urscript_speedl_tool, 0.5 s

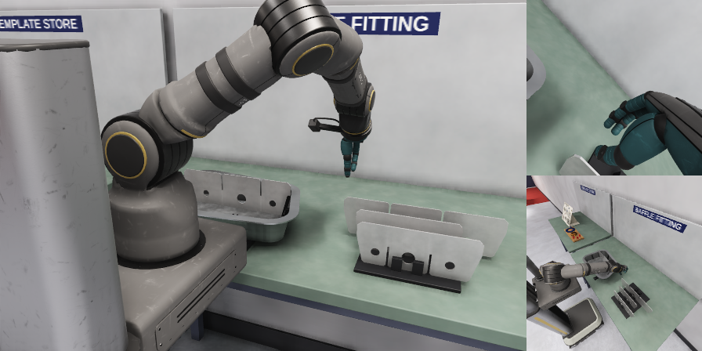R 193 321 934, -1 100 6, 34 -6 94, 23, tips 13 21 104, 20 57 105, 6 58 105. Base. Camera 483, 0 34 94, 100 0 0

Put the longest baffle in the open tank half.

speedl(in_tool([-0.224, -0.018, 0.004, 0.06, -0.03, 0.05]), a=5)
rq_move(181)
set_thumb([0.000, 0.000, 0.000])
set_index([0.000, 0.000, 0.000])
set_middle([0.000, 0.000, 0.000])
set_base([0.000, 0.000, 0.000])
